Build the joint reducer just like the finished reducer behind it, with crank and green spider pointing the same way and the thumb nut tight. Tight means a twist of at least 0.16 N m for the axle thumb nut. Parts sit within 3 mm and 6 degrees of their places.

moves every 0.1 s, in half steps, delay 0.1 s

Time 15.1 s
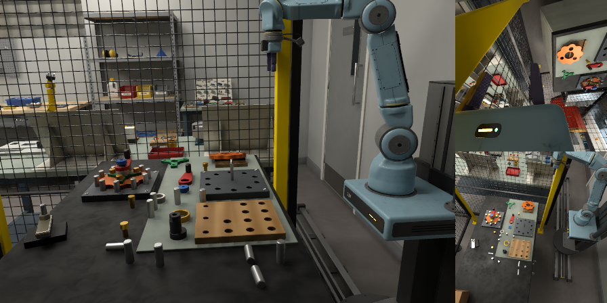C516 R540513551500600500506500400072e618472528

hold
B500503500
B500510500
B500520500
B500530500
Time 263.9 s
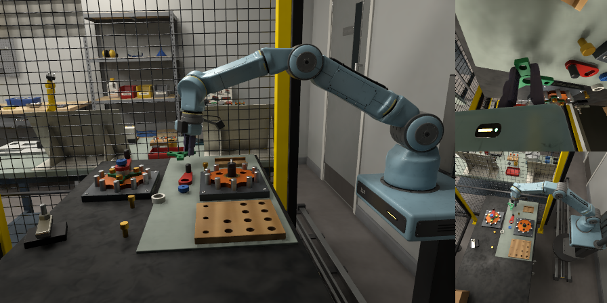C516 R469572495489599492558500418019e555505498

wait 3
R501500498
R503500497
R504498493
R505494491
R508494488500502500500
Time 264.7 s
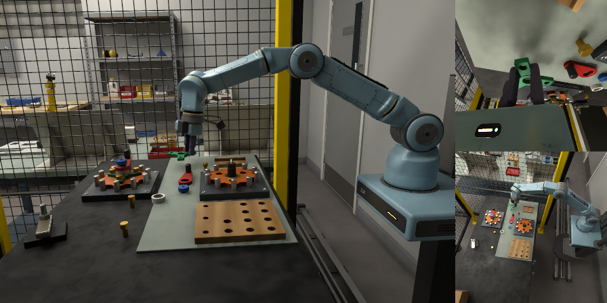C516 R470572494489599492557500418019e556503497

R512492485
R515490482
R515490482
R515492482
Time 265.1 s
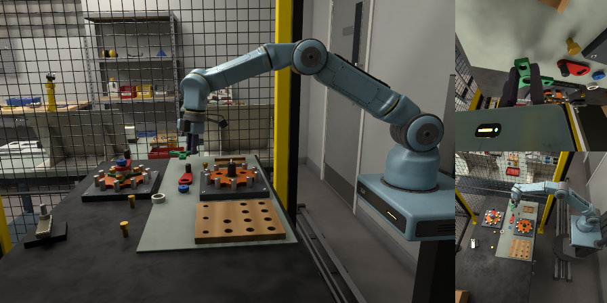C516 R473570491489599492557500418019e558500495

R513492481
R513490481
R513492481
R513490481500502500500
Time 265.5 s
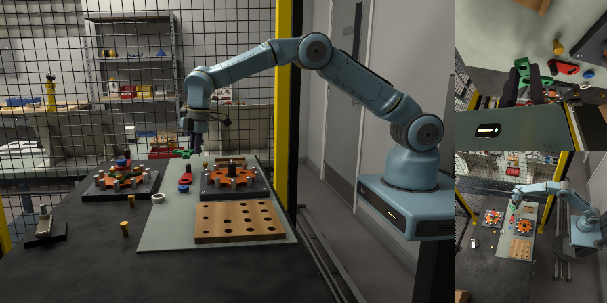C516 R475568487489599492557500418019e560496493

R513490481
R515492482
R515492482
R515490480
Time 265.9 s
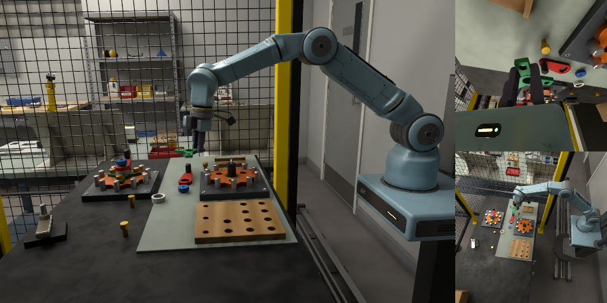C516 R478566483489599493556500417019e563493491

R515492482
R514494484
R516494484
R517496482
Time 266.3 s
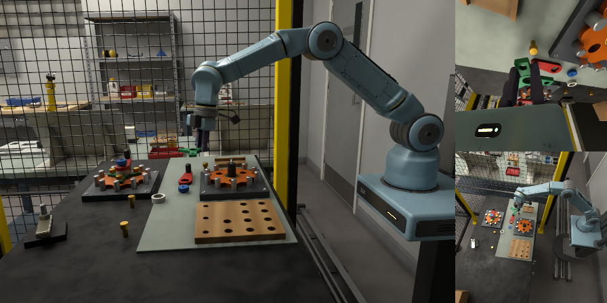C516 R482565479488599493556500417019e566490489

R515494480
R515494480
R515494482
R517496482
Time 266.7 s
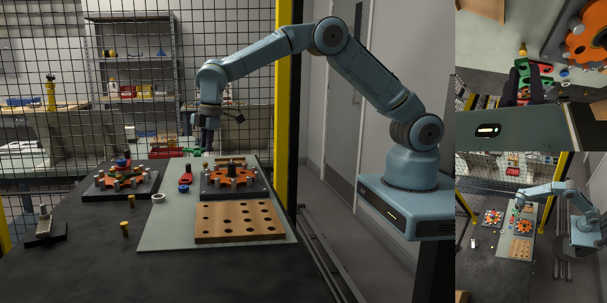C516 R485564475489599493556500417019e568488487

R517496482
R517494482
R517496482
R517496482
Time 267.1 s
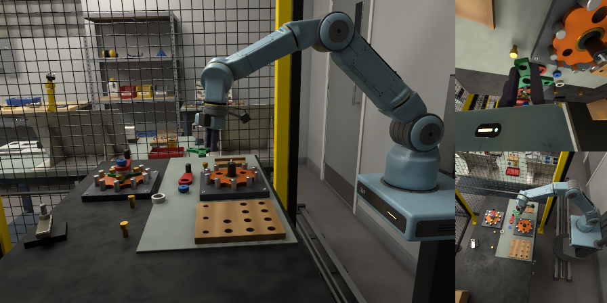C516 R489563471488599493556500417019e571485486

R517496482
R517496482
R519496483
R516496484
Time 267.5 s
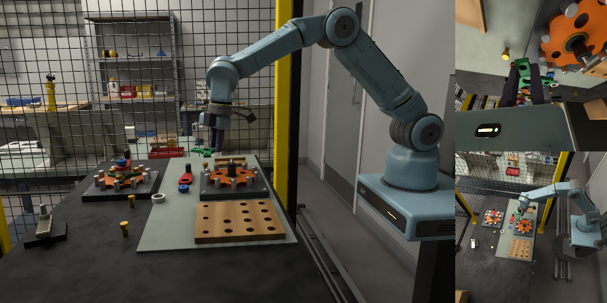C516 R492562467489599493556500417019e574483484

R517496482
R515496482
R517496481
R517496482500502500500
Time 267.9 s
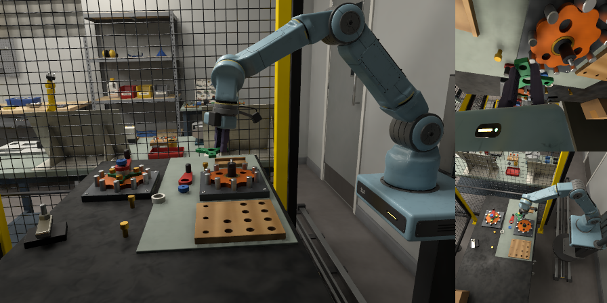C516 R496561464489599493556500417019e576481482

R517494482
R517494482
R517496482
R515496482
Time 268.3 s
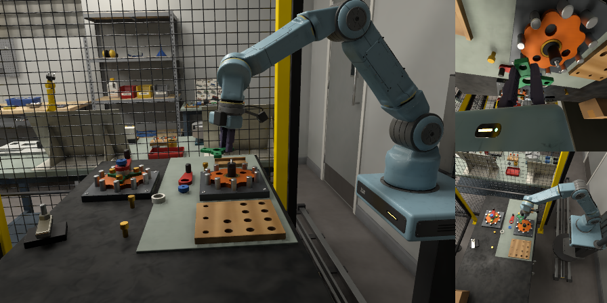C516 R499560460488599493555500417019e579479481

R517496482
R517496482
R515496482
R515496482
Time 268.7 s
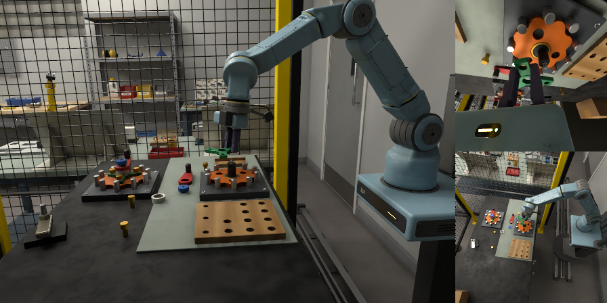C516 R503559456488599493555500417019e582477479

R515496482
R516500484
R515504486
R510510489
